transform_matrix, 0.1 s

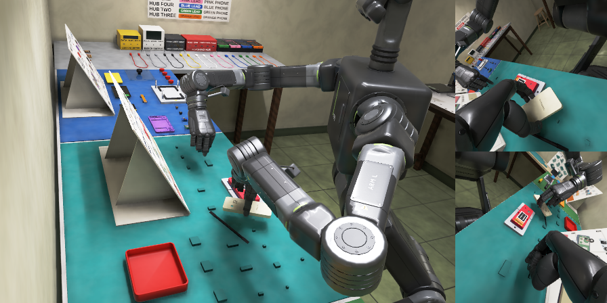R 446 -52 60, 0 -1 -100, -50 87 -1, 0, tips 21 44 80, 18 47 124, 6 44 75, -10 40 66, -23 38 60. L 286 180 58, -1 0 -100, 5 100 0, 49, tips 15 -14 124, 24 -77 126, 6 -77 125, -10 -42 56, -22 -42 51. Base. Camera 306 993 634, 6 -88 -47, -99 -13 12
right matrix: -0.868 -0.497 0.002 0.446 -0.497 0.868 -0.010 -0.052 0.003 -0.009 -1.000 0.060; gripper: 0.000; thumb: 0.021 0.044 0.080; index: 0.018 0.047 0.124; middle: 0.006 0.044 0.075; ring: -0.010 0.040 0.066; little: -0.023 0.038 0.060
left matrix: -0.999 0.047 -0.007 0.286 0.047 0.999 -0.004 0.180 0.007 -0.005 -1.000 0.058; gripper: 0.049; thumb: 0.015 -0.014 0.124; index: 0.024 -0.077 0.126; middle: 0.006 -0.077 0.125; ring: -0.010 -0.042 0.056; little: -0.022 -0.042 0.051
base: 0.000 0.000 0.000

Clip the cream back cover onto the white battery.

right thumb: 0.021 0.045 0.080; index: 0.018 0.048 0.125; middle: 0.006 0.043 0.075; ring: -0.010 0.040 0.067
left matrix: -0.993 -0.118 0.002 0.299 -0.118 0.993 -0.006 0.178 -0.001 -0.006 -1.000 0.058; gripper: 0.034; thumb: 0.016 -0.032 0.121; index: 0.023 -0.067 0.123; middle: 0.006 -0.070 0.123; ring: -0.011 -0.042 0.056; little: -0.021 -0.041 0.051
base: 0.000 0.000 0.001
